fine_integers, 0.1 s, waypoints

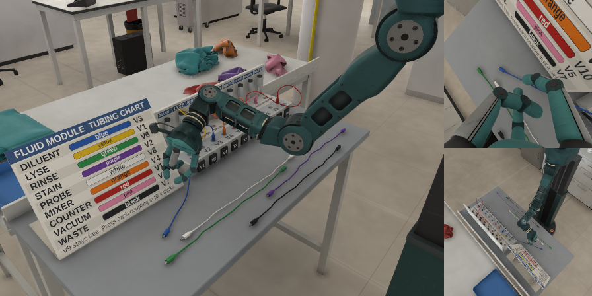R 497 297 1009, 8 45 -89, 40 -83 -39, 27, tips 0 30 107, 15 9 152, -15 9 152. Base. Camera -168 782 1625, 59 -60 -54, -72 -69 0
49744,29691,100911,-26348,-5225,-2378,2702,0,2966,10673,1548,894,15232,-1549,894,15204,0,0,0

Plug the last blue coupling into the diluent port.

46966,32569,97911,-24852,-3096,99,2662,0,2956,10679,1507,943,15236,-1445,823,15119,-20,0,2
